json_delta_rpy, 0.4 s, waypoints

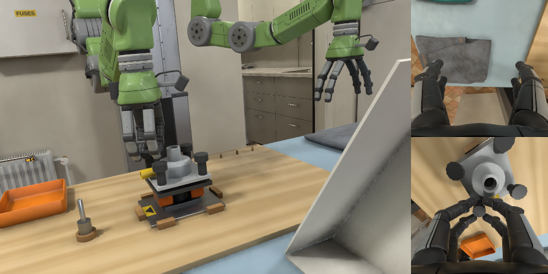R 535 -175 119, 0 0 -100, 89 -45 0, 10, tips 19 -13 146, 18 13 146, -18 13 147, -18 -13 147. L 478 386 153, 0 0 -100, 0 -100 0, 126, tips 18 74 147, 18 -74 147, -18 -74 147, -18 74 147. Base. Camera 1091 -290 280, -89 38 -25, 41 91 -9

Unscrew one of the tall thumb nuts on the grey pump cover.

{"right": {"position": {"x": -0.4, "y": -0.1, "z": -1.9}, "rotation": {"roll": 0.0, "pitch": 0.0, "yaw": -13.5}, "thumb": {"thumb_x": 0.0, "thumb_y": 0.4, "thumb_z": -0.2}, "index": {"index_x": 0.0, "index_y": 0.1, "index_z": 0.0}, "middle": {"middle_x": 0.0, "middle_y": -0.8, "middle_z": -0.1}, "ring": {"ring_x": 0.0, "ring_y": -0.1, "ring_z": 0.0}}, "left": {"position": {"x": -0.1, "y": 0.0, "z": 0.0}, "rotation": {"roll": 0.0, "pitch": -0.1, "yaw": 0.0}}, "base": {"forward": 0.0, "left": -0.1, "turn_left": 0.0}}
